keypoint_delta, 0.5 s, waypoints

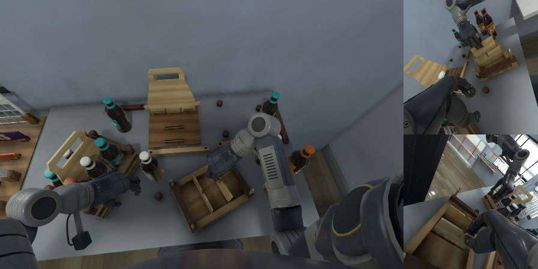R 53 640 209, -10 99 -3, -89 -10 -45, 0, tips 15 38 125, 24 52 125, 7 53 125, -10 43 56, -22 42 51. L -223 602 130, 0 100 -1, -75 0 -66, 41, tips 15 -19 124, 24 -75 125, 6 -74 125, -10 -40 66, -21 -39 59. Base. Head -6 60. Camera 735, 0 87 50, 100 0 0

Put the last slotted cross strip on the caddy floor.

R500511499500500501500500501t501511497i498494498m499494497r500500500l500500500 L500500500497500497503500503t500500500i500499500m500500500r500500500l500500500 B500500500 E500500
